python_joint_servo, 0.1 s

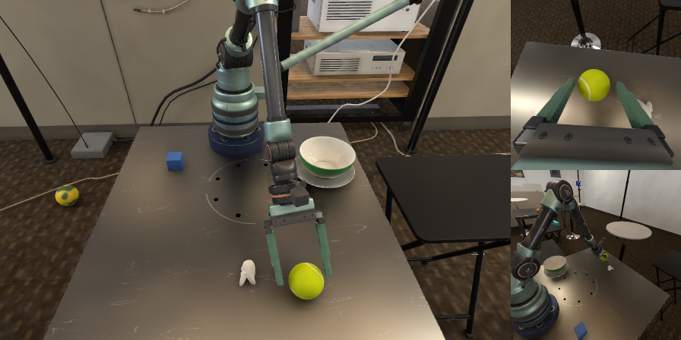R joints -14 38 115 -13 -169, 512 128 50, 63 16 -76, 10 -99 -12, 80. Camera 831 25 570, -77 3 -64, 4 100 0
arm.servo_j([-0.245, 0.660, 2.005, -0.231, -2.953])
arm.gripper.move(0.080)

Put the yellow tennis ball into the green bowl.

arm.servo_j([-0.246, 0.729, 1.954, -0.249, -2.952])
arm.gripper.move(0.072)
